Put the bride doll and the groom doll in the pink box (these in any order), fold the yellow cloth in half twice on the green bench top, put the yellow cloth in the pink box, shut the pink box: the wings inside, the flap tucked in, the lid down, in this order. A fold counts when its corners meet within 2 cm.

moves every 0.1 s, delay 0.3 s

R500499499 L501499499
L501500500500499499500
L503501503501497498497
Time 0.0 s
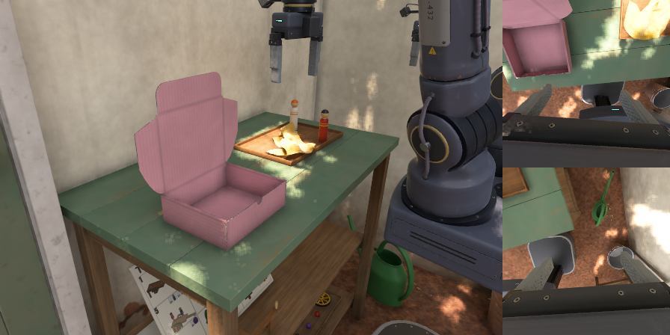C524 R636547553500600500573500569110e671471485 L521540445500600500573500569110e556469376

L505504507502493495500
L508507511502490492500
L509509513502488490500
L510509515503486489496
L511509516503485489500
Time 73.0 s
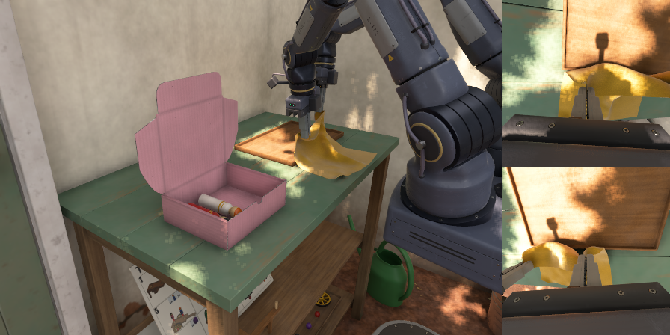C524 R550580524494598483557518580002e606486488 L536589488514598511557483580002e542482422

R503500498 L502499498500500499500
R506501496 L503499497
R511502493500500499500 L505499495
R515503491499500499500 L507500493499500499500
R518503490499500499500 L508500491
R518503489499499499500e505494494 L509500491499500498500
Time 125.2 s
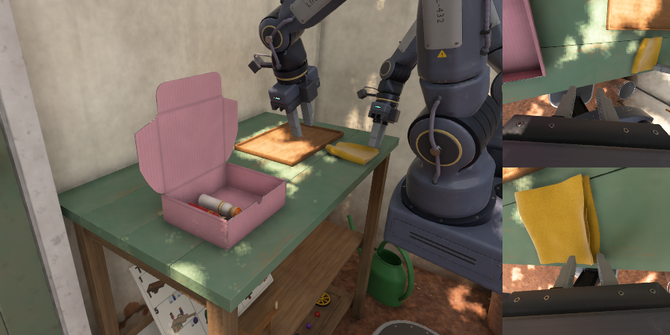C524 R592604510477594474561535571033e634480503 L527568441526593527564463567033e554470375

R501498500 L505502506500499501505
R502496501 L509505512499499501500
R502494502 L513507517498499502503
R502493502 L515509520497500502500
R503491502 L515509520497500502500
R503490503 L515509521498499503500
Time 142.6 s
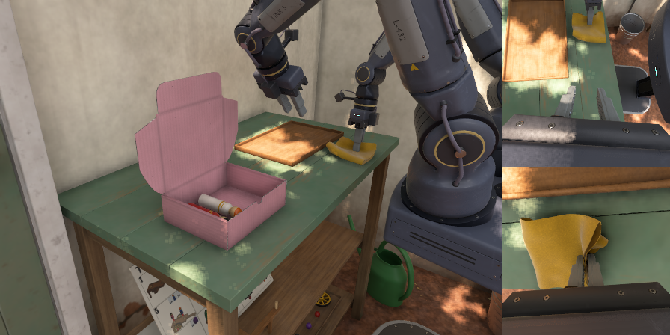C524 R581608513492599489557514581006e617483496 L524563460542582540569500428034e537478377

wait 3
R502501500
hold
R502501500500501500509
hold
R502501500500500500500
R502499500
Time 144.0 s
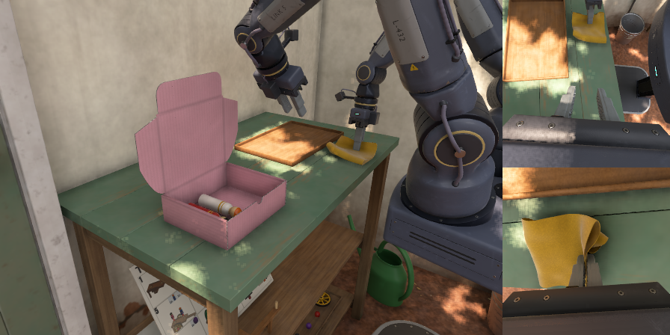C524 R581606513491599487558516580003e619482496 L524563460542582540569500428034e537478377

R494479492498502501500
R494479492498501501500
R495482493499501501500
R496487494499501501500
R498492496
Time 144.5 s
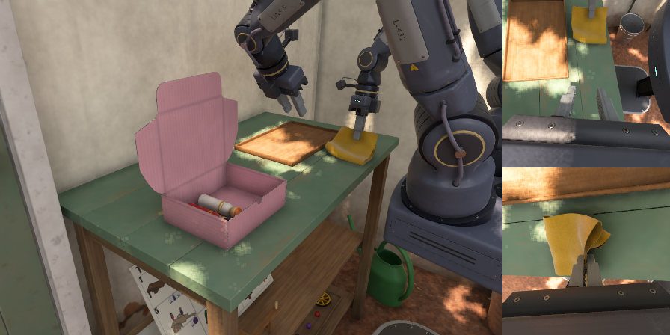C524 R578597510488598485559520578003e624477493 L524563460542582540569500428034e537478377

hold
hold
hold
hold
R499495497
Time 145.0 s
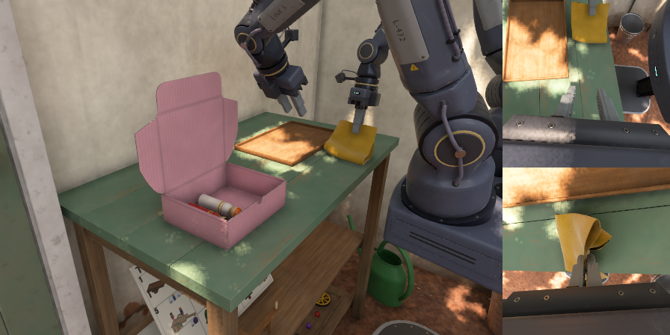C524 R577592508487598483559521578003e627475490 L524563460542582540569500428034e537478377

R496490495501501499500
R492483491502502499500
R489479488503502498500
R487475486503501498500
R486475486502501498500
R484475486502502498500
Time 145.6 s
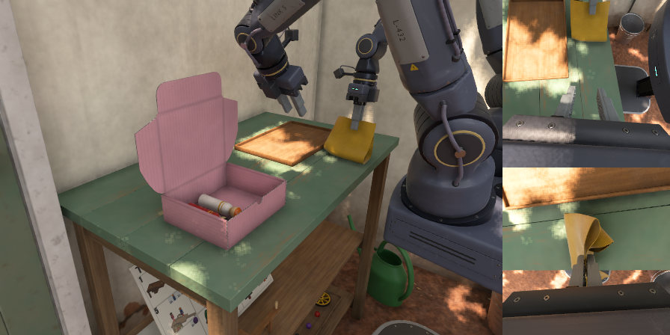C524 R574587506488598485561519577003e628474487 L524563460542582540569500428034e537478377

R482478486502503498500
R479480488502503498500e490499483
R476481489502503498500
R476482489502503499500
R476482489502504499500
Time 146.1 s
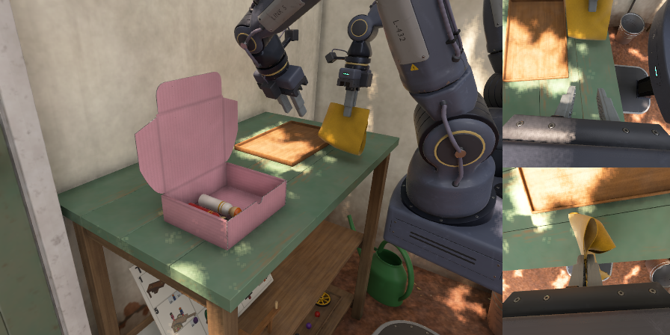C524 R566575499491599490565513575003e628471478 L524563460542582540569500428034e537478377

R477483489502504499500 L502499500
R476482488501503498500
R477483489501503499500
R478483490502503499500
R483487492502503499500
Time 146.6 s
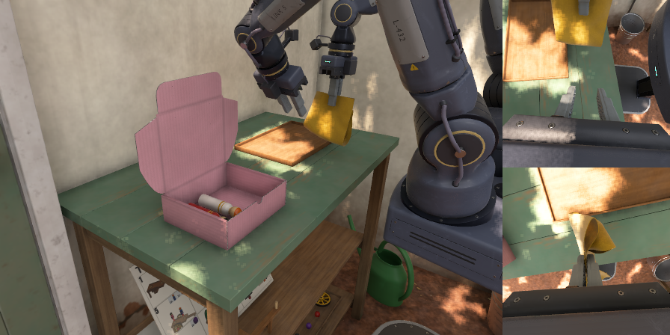C524 R553566494494600494569509572003e622472471 L524563460542582540569500428034e537478377

R488490494
R495495498
hold
hold
hold
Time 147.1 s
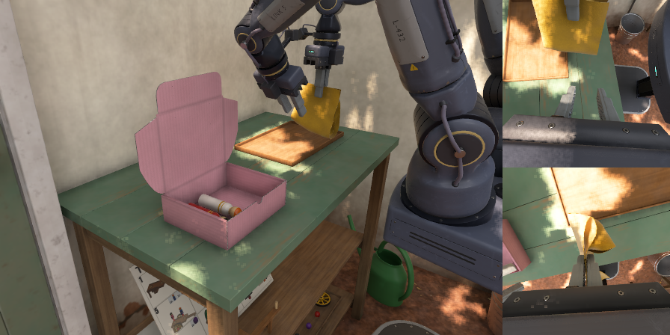C524 R543559489496600496572506569003e616474467 L524563460542582540569500428034e537478377

hold
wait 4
B499506502
B498516506
B497529511
B496540515
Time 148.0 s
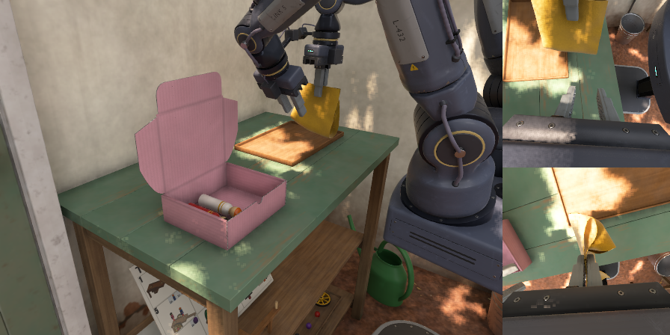C524 R543559489496600496572506569003e615474467 L524563460542582540569500428034e537478377

L499500498500500500500 B495550518
B494557521
B493563523
B492566525
R502499501 B491570526
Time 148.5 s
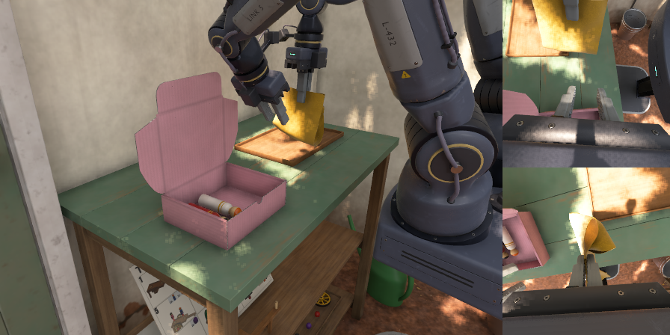C524 R525559468496600496568506573003e598474449 L508563437539582542573500432034e524478355

B492569526
B493564524
B493558522
B494552519
B496541515
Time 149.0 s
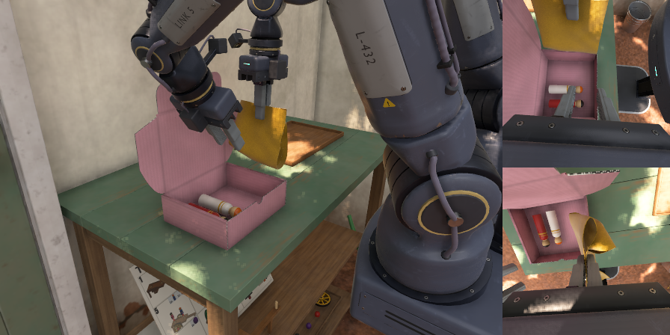C524 R501559434496600496562505578003e578474425 L486563402536582545578500438034e511478326

L502499501 B497531511
B498519507
hold
hold
hold
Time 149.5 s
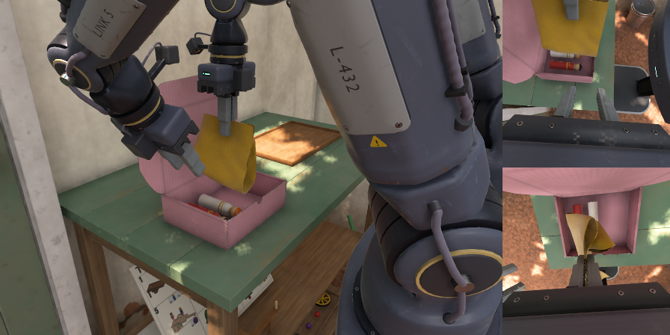C524 R486559410497600496558505581003e562474403 L473563377533582547582500442034e501478300

hold
hold
hold
hold
hold
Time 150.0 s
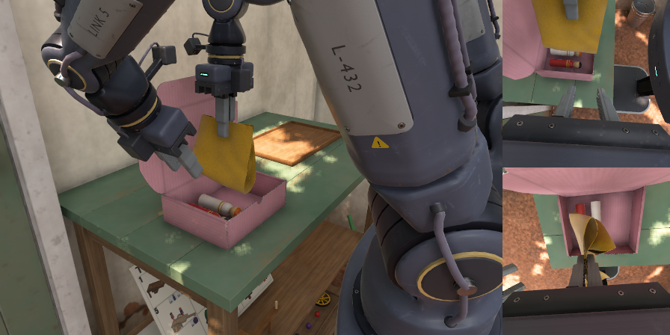C524 R485559409496600495558506582003e560474401 L473563376533582547582500442034e501478298

hold
hold
hold
hold
R500502501
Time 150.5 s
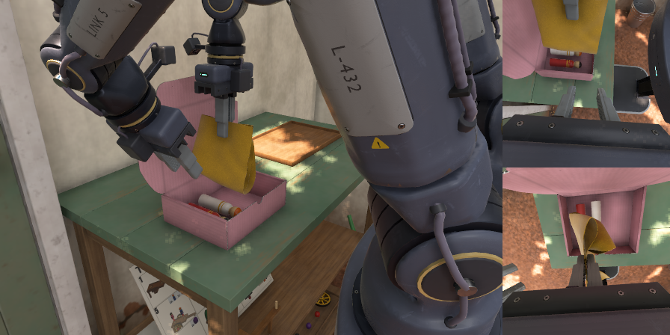C524 R485559409497600496557506582003e560474401 L472563376533582547582500443034e501478298

R499505503
R498510506
R498513507
R497515508
R496516509
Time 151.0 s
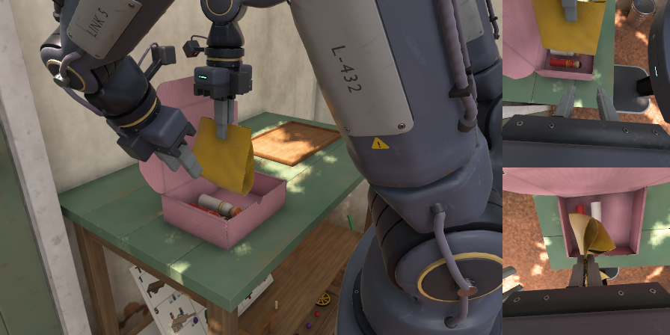C524 R485561410497600496558506582003e559474401 L473563376533582547582500442034e501478298

R497517508
R499517506
R501518504
R502517504
R504516505499500501500
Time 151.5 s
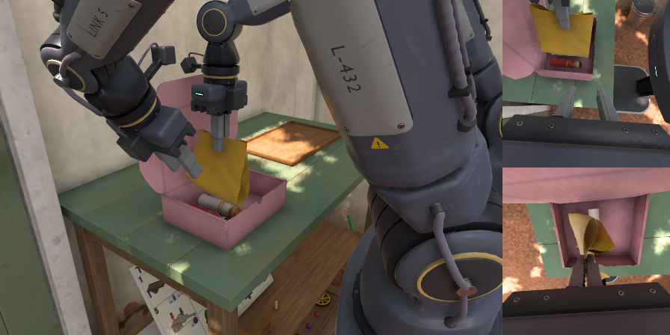C524 R482569414497600495558506582003e555477403 L472563376533582547582500443034e501478298

R506515507
R508513509498500501500
R509512511498500502500
R510511512497500502500
R509511512497500503500
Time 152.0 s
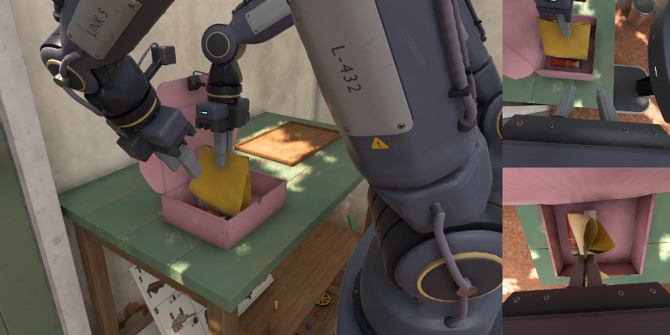C524 R483578416496600494557507582003e552479405 L473563376533582547582500443034e501478298

R508512511497500502500
R509513510497500502500
R508513509
R508514509498500501500
R506515508499500501500
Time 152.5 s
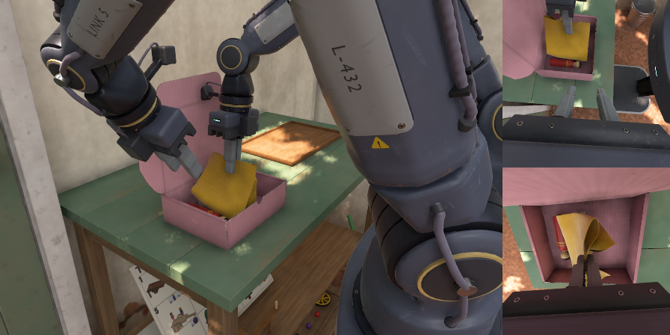C524 R487585422493599489557513581003e553480411 L473563376533582547582500443034e501478298

R506516507
R505517505
R504516505
R504513504
R503509502
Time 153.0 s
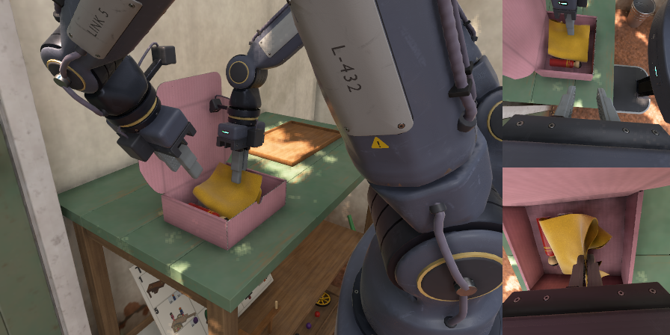C524 R490593426491599487557516581003e551482416 L473563376533582547582500443034e501478298

hold
hold
R501499500
hold
R501500500
